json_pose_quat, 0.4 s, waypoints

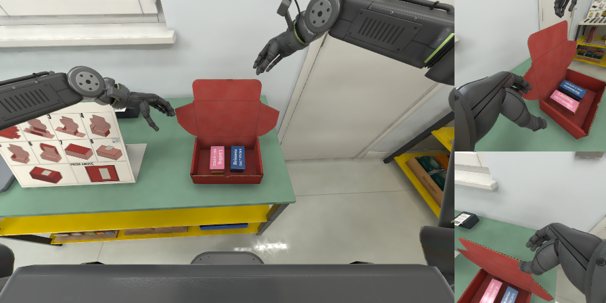R 621 -93 1097, -17 57 -80, 98 0 -20, 31, tips 12 18 105, 17 61 105, 4 61 105, -11 62 102, -23 63 92. L 518 199 986, -27 -45 -85, -89 44 5, 64, tips 13 -1 104, 18 -77 105, 4 -78 105, -11 -78 102, -23 -78 90. Base. Head 0 54. Camera 127 1 1364, 58 0 -81, 0 -100 0
{"right": {"position": [0.621, -0.093, 1.097], "rotation": [0.279, -0.693, -0.650, -0.142], "gripper": 0.031, "thumb": [0.012, 0.018, 0.105], "index": [0.017, 0.061, 0.105], "middle": [0.004, 0.061, 0.105], "ring": [-0.011, 0.062, 0.102], "little": [-0.023, 0.063, 0.092]}, "left": {"position": [0.518, 0.199, 0.986], "rotation": [0.243, 0.512, -0.814, 0.125], "gripper": 0.064, "thumb": [0.013, -0.001, 0.104], "index": [0.018, -0.077, 0.105], "middle": [0.004, -0.078, 0.105], "ring": [-0.011, -0.078, 0.102], "little": [-0.023, -0.078, 0.090]}, "base": [0.000, 0.000, 0.000], "head": [-0.001, 0.949]}

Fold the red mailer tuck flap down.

{"right": {"position": [0.612, -0.065, 1.058], "rotation": [0.269, -0.691, -0.653, -0.152], "thumb": [0.012, 0.017, 0.105], "index": [0.018, 0.061, 0.105], "middle": [0.004, 0.060, 0.105]}, "left": {"position": [0.586, 0.208, 1.000], "rotation": [0.303, 0.677, -0.638, 0.206], "gripper": 0.063, "middle": [0.004, -0.077, 0.105], "little": [-0.023, -0.079, 0.090]}, "head": [-0.003, 0.948]}
